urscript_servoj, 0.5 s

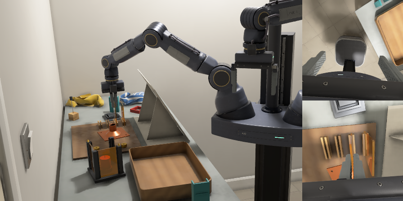R joints 75 37 -29 63 21 63 -139, 58 -756 116, 0 0 -100, -60 80 0, 3. L joints -37 32 0 75 -16 86 39, 446 1 354, 0 0 -100, 0 -100 0, 110. Torso joints 593. Base. Camera 1642 215 700, -86 -41 -30, -42 91 -6
servoj([1.3018, 0.6515, -0.5109, 1.1040, 0.3709, 1.1078, -2.4214]) # right
rq_move(247) # right
servoj([-0.6377, 0.5547, -0.0058, 1.3027, -0.2774, 1.4998, 0.6824]) # left
rq_move(0) # left
set_torso([0.593])
set_base([0.000, 0.000, 0.0000])

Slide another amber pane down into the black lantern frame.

servoj([1.2680, 0.5527, -0.5670, 1.0284, 0.3426, 1.2842, -2.3969]) # right
rq_move(254) # right
servoj([-0.6380, 0.5556, -0.0058, 1.3018, -0.2775, 1.5001, 0.6828]) # left
set_base([0.000, 0.000, 0.0001])
